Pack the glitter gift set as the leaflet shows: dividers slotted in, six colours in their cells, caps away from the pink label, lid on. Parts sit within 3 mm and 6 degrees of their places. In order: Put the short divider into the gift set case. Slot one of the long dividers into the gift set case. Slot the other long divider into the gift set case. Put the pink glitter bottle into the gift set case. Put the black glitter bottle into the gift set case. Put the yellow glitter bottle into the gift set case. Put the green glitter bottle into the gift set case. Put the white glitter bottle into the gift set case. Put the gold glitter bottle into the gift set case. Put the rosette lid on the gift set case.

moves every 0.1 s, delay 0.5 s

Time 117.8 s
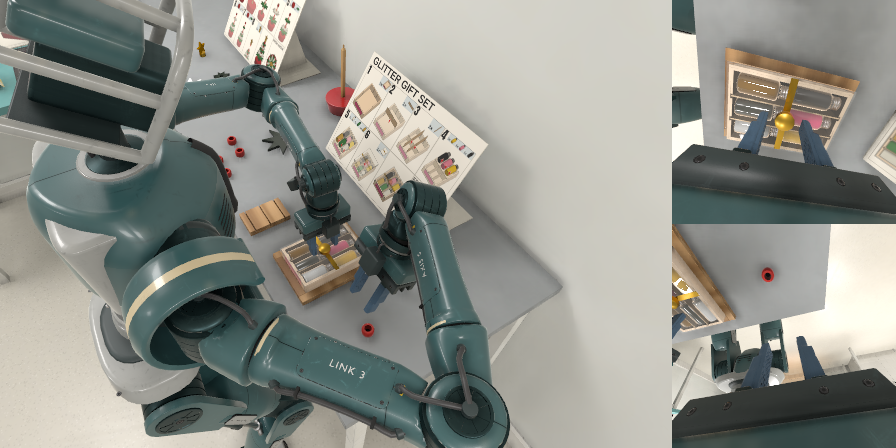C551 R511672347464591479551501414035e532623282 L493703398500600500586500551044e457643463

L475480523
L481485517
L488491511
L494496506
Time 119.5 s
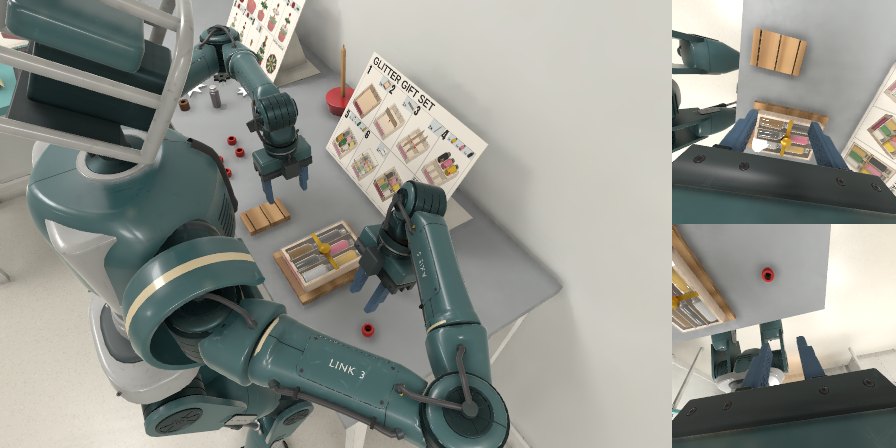C551 R511672347464591479551501414035e532623282 L473681417500600500586500551070e436631481

done
